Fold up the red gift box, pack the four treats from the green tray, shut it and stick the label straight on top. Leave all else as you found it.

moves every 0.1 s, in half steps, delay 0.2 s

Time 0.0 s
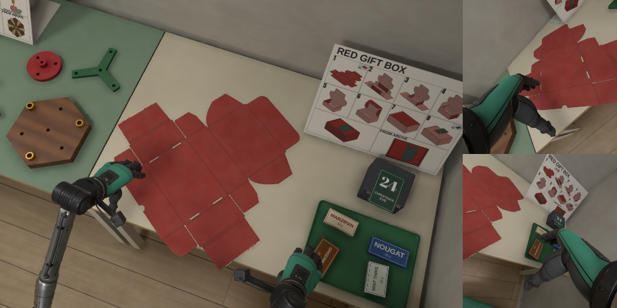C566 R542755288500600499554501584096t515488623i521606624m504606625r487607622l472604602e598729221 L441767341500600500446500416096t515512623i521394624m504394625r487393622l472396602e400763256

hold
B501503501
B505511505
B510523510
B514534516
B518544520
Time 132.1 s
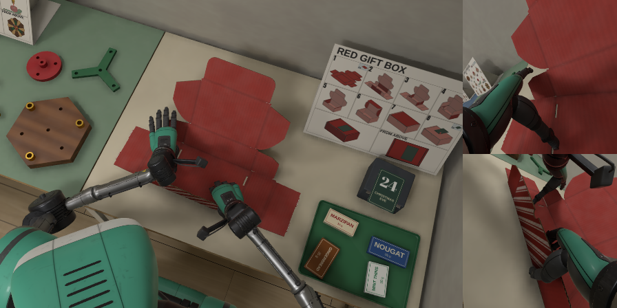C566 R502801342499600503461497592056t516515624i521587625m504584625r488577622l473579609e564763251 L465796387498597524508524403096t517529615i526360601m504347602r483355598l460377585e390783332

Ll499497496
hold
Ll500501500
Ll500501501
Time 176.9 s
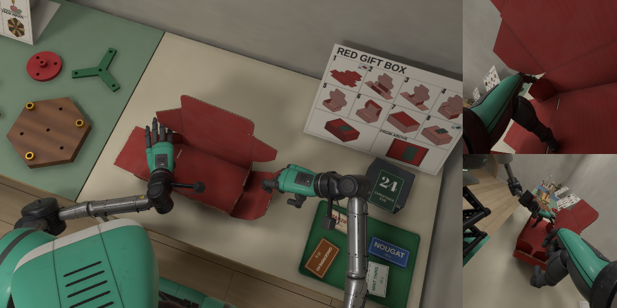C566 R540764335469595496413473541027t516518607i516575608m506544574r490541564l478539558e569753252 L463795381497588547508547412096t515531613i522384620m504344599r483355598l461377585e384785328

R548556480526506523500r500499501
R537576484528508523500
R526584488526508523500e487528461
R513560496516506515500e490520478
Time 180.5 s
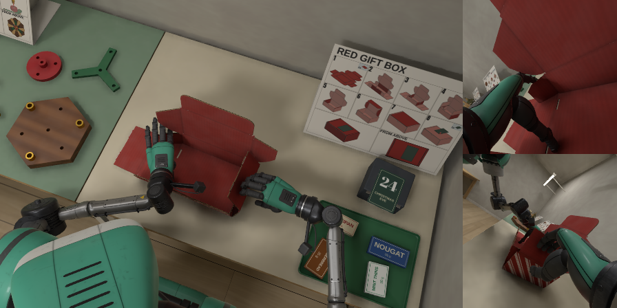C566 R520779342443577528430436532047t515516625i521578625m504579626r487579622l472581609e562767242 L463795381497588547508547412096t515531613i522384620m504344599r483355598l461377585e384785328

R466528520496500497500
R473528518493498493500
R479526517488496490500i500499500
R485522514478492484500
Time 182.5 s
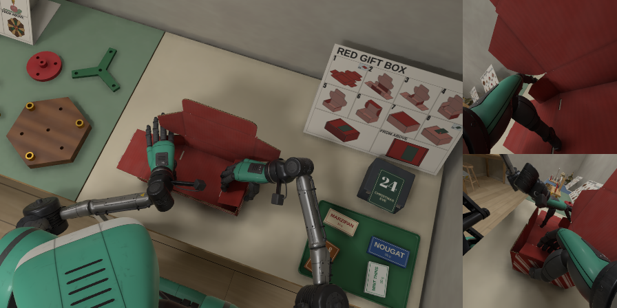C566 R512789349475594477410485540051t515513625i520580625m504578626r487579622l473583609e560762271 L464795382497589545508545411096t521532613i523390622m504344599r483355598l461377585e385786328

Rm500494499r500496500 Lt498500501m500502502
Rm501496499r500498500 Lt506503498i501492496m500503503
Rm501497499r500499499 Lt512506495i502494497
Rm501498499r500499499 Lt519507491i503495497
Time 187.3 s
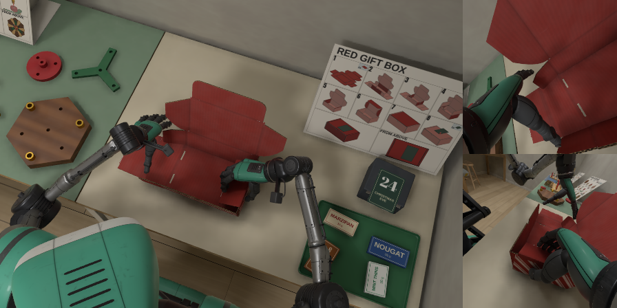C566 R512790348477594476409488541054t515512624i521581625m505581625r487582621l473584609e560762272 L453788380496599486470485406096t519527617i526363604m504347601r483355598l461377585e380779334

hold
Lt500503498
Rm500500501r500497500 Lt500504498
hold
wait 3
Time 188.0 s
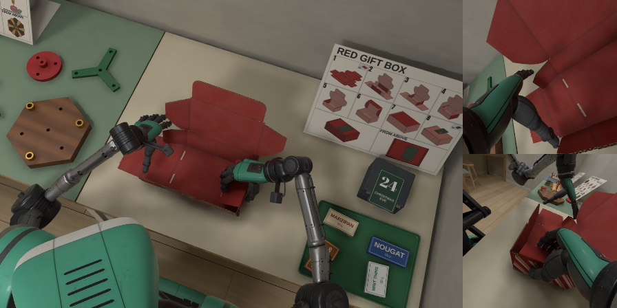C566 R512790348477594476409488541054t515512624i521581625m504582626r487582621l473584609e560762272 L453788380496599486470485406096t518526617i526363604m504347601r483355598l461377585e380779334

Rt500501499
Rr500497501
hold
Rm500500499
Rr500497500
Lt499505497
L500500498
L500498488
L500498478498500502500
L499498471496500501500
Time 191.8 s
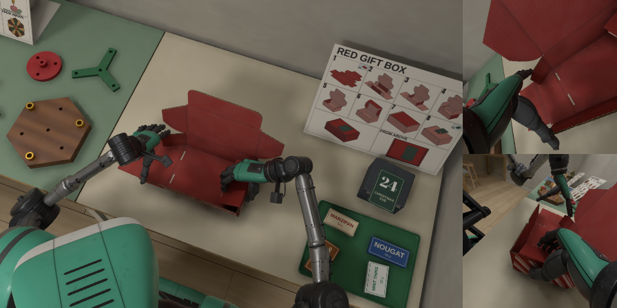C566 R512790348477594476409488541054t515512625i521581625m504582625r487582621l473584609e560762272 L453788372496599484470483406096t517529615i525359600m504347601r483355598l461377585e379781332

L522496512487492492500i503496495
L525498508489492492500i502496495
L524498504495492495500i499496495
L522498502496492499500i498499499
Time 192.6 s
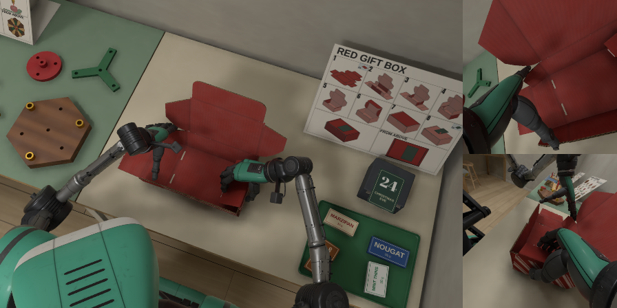C566 R512790348477594476409488541054t515512624i521581625m504582625r488582621l473584609e560762272 L460787373503597475477476406096t517529615i527354594m504347601r483355598l461377585e387781333

L495502485502500500500i499502502
L495502485
hold
L499500496i499503504
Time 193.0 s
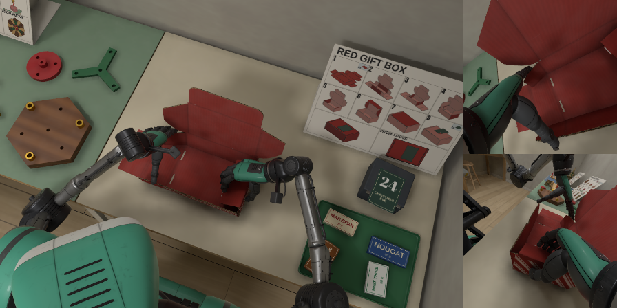C566 R512790348477594476410488541054t515512624i521581625m504582625r488582622l473584609e560762272 L459788370504597476477478405096t517529615i527355595m504347601r483355598l461377585e385783332

Li499505505
Rt501501501 Li499506506
hold
Rr500498499 Li501502502
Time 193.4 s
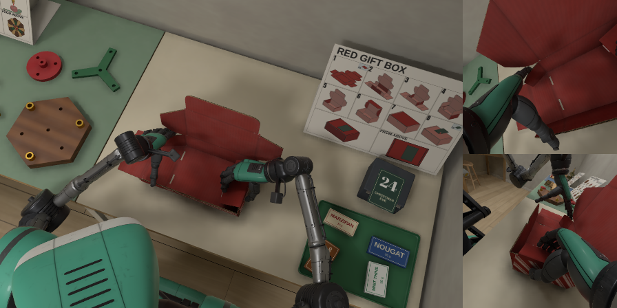C566 R512790348477594476410488541054t515512624i521581625m504582625r488582622l473584609e560762272 L459788370504597476477478405096t517529615i526358598m504347601r483355598l461377585e385783332

Rt500502500 Li502499500
L500502500500500500500
R500494500r499499500 L500506498509498497500i502499499
R500488500 L503512496515496497500i502498497
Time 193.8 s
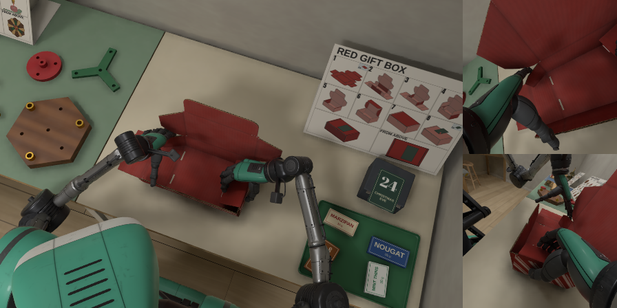C566 R512790348477594476409488541055t515512625i521581625m504582625r488582621l473584609e560762272 L459788370504597476477478405096t517529615i527358598m504347601r483355598l461377585e385783332

R498488500 L507514495517492497500i501497496
L511512496515486497500i500497496
Rt500502499 L515508497509480497500t500502498i498498498
L519506497504476499500t501502498i496501501
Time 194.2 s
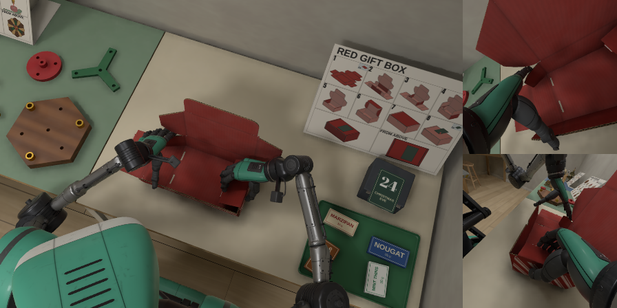C566 R512788348477594476409488541055t515512625i521581625m504582625r487582621l473584609e560761272 L460790369507599487482488402096t516530615i528355594m504347601r483355598l461377585e383784329

R500500500r501499500 L514502498502484500500i495504505
Rt501504500r501499500 L506500499502492500500t499500500i496507508
Lt498497502i499508509
Lt498497502i502508509
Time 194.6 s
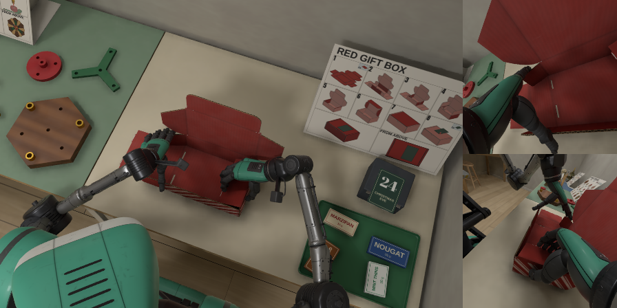C566 R512788348477594476409488541055t515511624i521581625m504582625r487582621l473584609e560761272 L463791369509599490493490401096t516533612i524356595m504347601r483355598l461377585e387785329

Rt501504500 Lt497497502i505506506
R500500500 Lt498498501i507501501
Li508497495
R500498498
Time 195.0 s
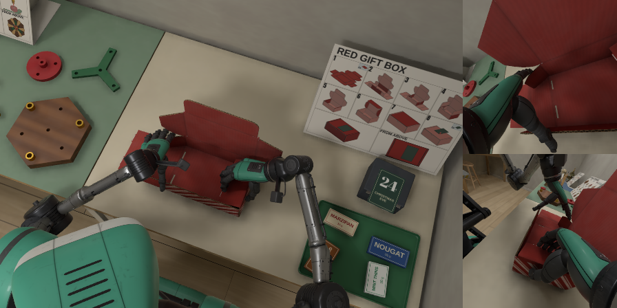C566 R512788348477594476409488541055t515512624i521581625m504582625r488582621l473584609e560761272 L463790369509599491494491401096t512530614i526362603m504347601r483355598l461377585e387785329

Rt500504500 Lt490499499i496495495
L500502500t487498499i490496495
hold
Lt491497500i490500499
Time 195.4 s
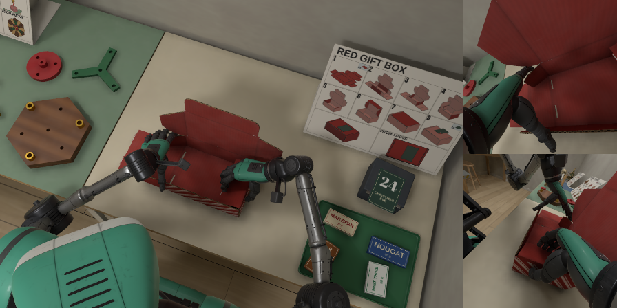C566 R512788348477594476409488541054t515513624i521581625m504582625r488582622l473584609e560761271 L463791369509599490494491401096t508530614i529356596m504347601r483355598l461377585e387785329

Lt499500500i496496494
Lt503502500i501496495
Lt502504498i509496495
Rt499502500 Lt501503498i508499499
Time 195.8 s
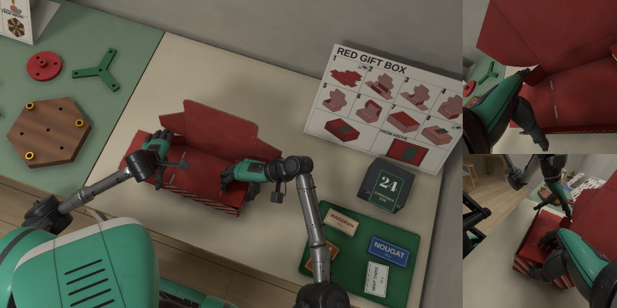C566 R512788348477594476409488541053t516513624i521581625m504582625r488582622l473584609e560761272 L463791369509599490493491401096t499526615i520353592m504347601r483355598l461377585e387785329

Lt501504498i510501501
Lt502502499i503502503
Li501503504
Rt500502500r499498500 L498502498t499501499i497503504
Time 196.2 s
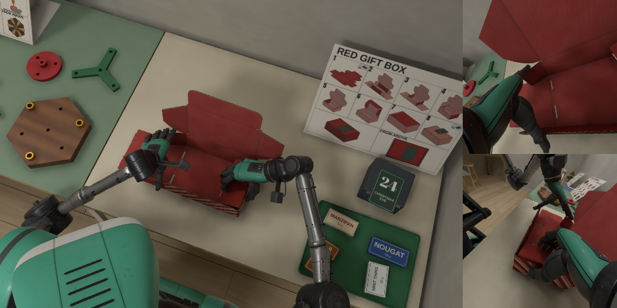C566 R512788348477594476409488541054t515513624i521581625m504582625r488582622l473584609e560761272 L463791369509599490494491401096t500528613i530352591m504346601r483355598l461377585e387785329

L499504496t500501500i495502504
L499504496t501501500i493504505
L499504496t499500500i492505506
Rt500501499 L498504498t497501498i495501501
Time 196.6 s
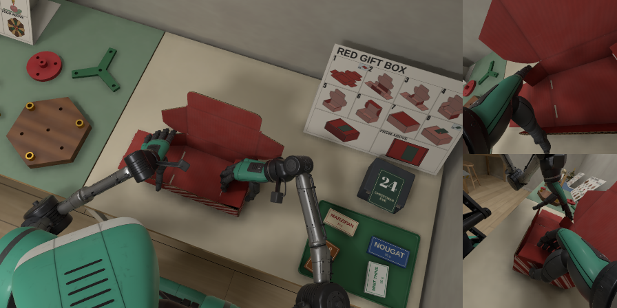C566 R512788348477594476409488541054t515513625i521581625m504582625r487582622l473584609e560761272 L463791369509599491493491401096t501527614i527353592m504346601r483355598l461377585e386786328

Lt495501498i499496495
Rr501499500 Li505496495
Rt500501500 Lt497499499i509497495
Lt496498499i511497495
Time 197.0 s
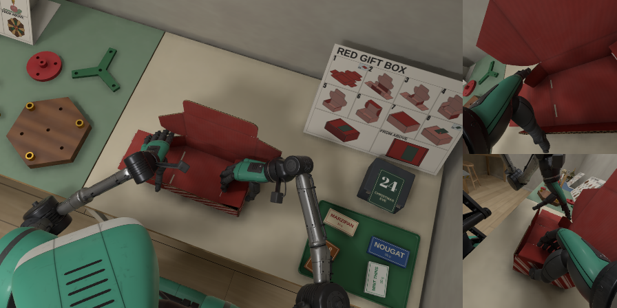C566 R512788348477594476409488541054t515513624i521581625m504582625r487582622l473584609e560761272 L463791368509599491493491401096t498528613i522354594m504346601r483355598l461377585e386786328

R500502500496500497500i500494500m500495501l500494500 Li511498495
R502506500495498495500i500489500m500489500l500488500 Lt501498502i507497495
R502510498493496493500i500488500m500488500l500488500 Lt504501502i499498497
R504512499491494492500t500502501i500498500m500500499l500496500 Lt504501501i492499499
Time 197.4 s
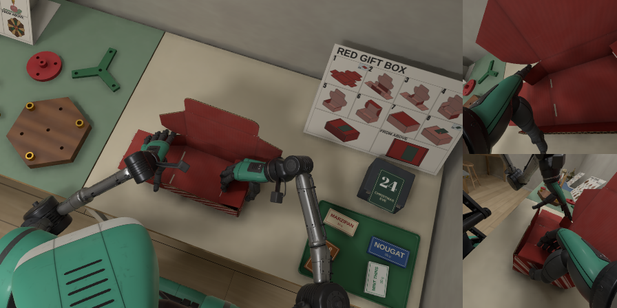C566 R513788348478594475409489541052t515513624i521578625m504580625r488581622l473581609e560761272 L463791368509599490494491401096t495528611i535351589m504346601r483355598l461377585e386786328

R504512499491494492500t501509500m500504500r500499500 Lt499500500i491504506m500501501
R504510499493496495500i500503500m500503500 Lt497500499i494505508m500501502
R504510499 Lt498498500i498506508m500502503
R504510499496500497500t500507499i499496499m500495499r500499500l500498500 Lt498498500i498508510m500503504
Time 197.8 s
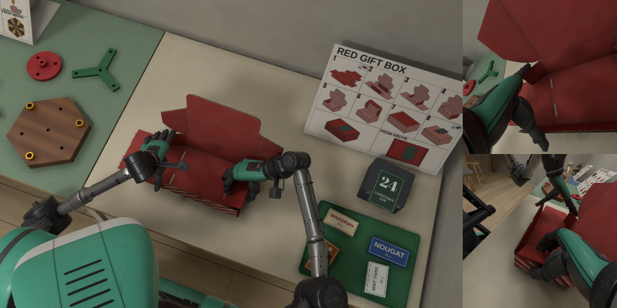C566 R513791348483594469407496538044t515516624i521573625m504577625r488581622l473574609e559761275 L462791368509599490493491401096t497526613i528352590m504346601r483355598l461377585e386786328

R504512499496498497500t500508499i499495499m500494499l500497500 Lt500499500i498510511m501502503
R504512499t500508499i500495499r500499500 Lt502501500i498510511m501500500
R506512499t500508499i500495500m500495500r500498500l500497500 Lt503502500i499510509m500498498
R507512497500500498500t500509498i500495499m500495499l500497500 Lt503502500i501506506m500496495
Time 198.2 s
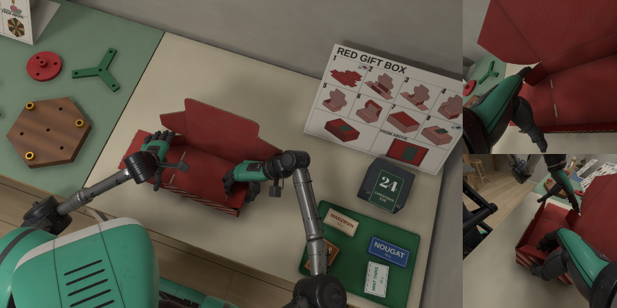C566 R514793347485593466407498537035t516523624i521570625m504575625r488580622l473572609e559761276 L463791368509599491494492401096t496526612i526358598m505348605r483355598l461377585e386786328

R507512497t499509498i500494499m500495499l500497500
R505512497t499508498i500493498m500495499r500498500l500497500 Lt498500499i502492492
R504512499 Lt495498500i502490489
Ri500493499m500496500r500498500l500499500 Lt492497499i502491488
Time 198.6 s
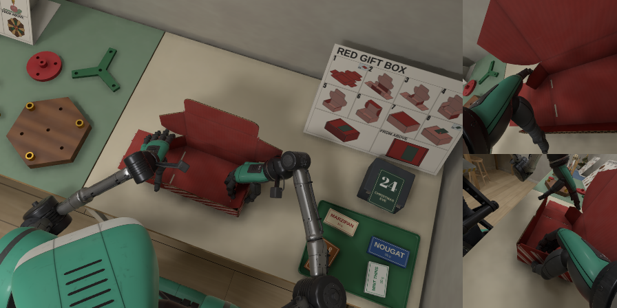C566 R516795347486593466407499537025t516529623i521567624m504570624r488578622l473569609e559761275 L462791369509599491494492401096t498529612i526362603m505345600r483355598l461377585e386786328

Rt499506499r500498500l500499500 Lt493497499i502495493
Lt493497499i501497495
R502506498t499507499i499494499m500497500r500498500 Lt498499500i501497495
Lt500501500i499500500
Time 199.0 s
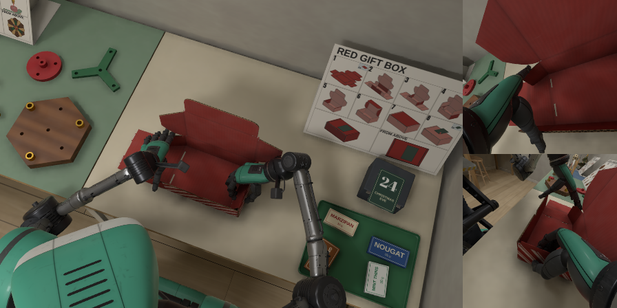C566 R516795347486593466407499537022t516530622i521565624m504568625r488576622l473567609e559761275 L462792368509599490494491401096t490526611i528352591m505344599r483355598l461377585e386786328

Ri499493499m500496499r500498500 Lt500500499i499502502
Lt499499499i499502503
R504506499t500515496i500489497m500494498r500497499l500499500 Lt504502501
R507508497t501518494i500487496r500496499 Lt506502502i500499498
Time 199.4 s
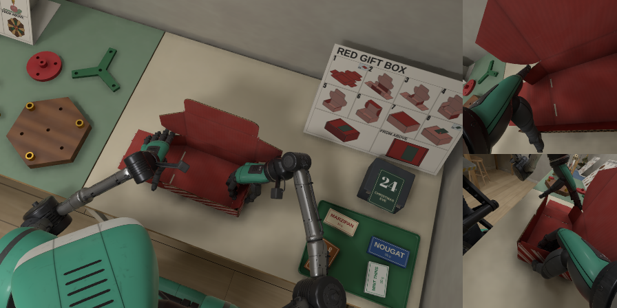C566 R516795347486593466407499537021t516530623i521565625m504567625r488573622l473567609e559761275 L462791368509599490494491401096t489526610i527353593m505344599r483355598l461377585e386786328

R509508495t501520493i499485495m500492498l500499500 Lt501501500i500497496
Rt500519493i499484494m500491497l500499500 Lt496501497i500496494
R502504498t500518494i499483494r500498500
Rt500518494i499482494m501491497r500498500l500499500 Lt499499500i500499499
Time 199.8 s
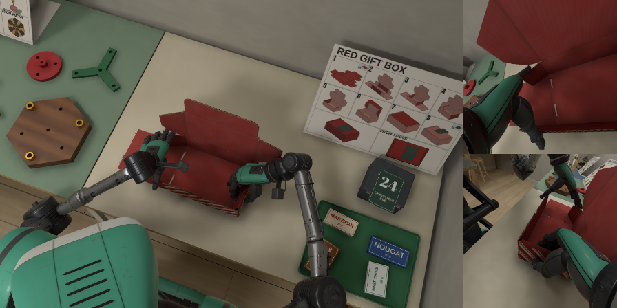C566 R517796346486593466407499537015t517535622i521564625m504566625r488570621l473566609e559761274 L462791368509599490493491401096t491525612i527352592m505344599r483355598l461377585e386786328

Rm501491497r500498500l500499500 Lt501501500i500503505m500498498
Rt500520492i499481493m501490496r500498500 Lt502502500i500505507m499496494
Rt501522491i500480492m500489496r500498500l500499500 Lt501501500i500504506m499499498
Lt499500499i499504505m500503503
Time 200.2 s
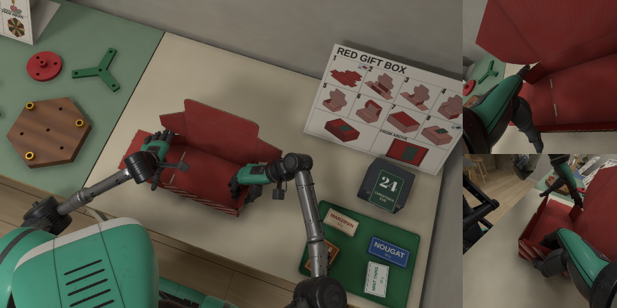C566 R517796346486593466407499537012t517536622i520562625m504564625r488568621l473565609e559761274 L462792368509599490494491401096t489526611i527352591m505343598r483355598l461377585e386786328

Rr500498500l500499500 Lt503500501i499505506m500505506
Lt505502501i499504504
Lt507502502i500505505m500502502
Rt500522491i498480492r500498500l500499500 Lt502500501i500506506
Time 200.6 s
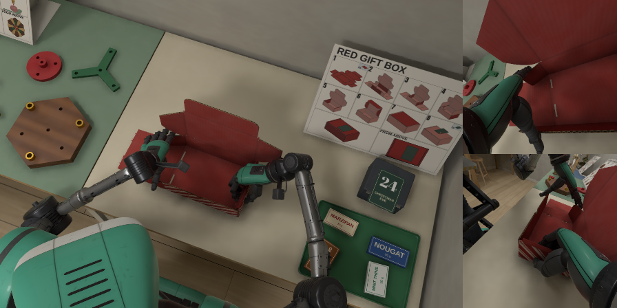C566 R517796346486593466407499537011t517536622i522562625m504563625r488565621l473564609e559761274 L463791368509599491494491401096t490527610i527355595m504345600r483355598l461377585e386786328

Lt501501500i500506506m500500501
Lt501501500i500505506
Rr500497499l500499500
Li499503505
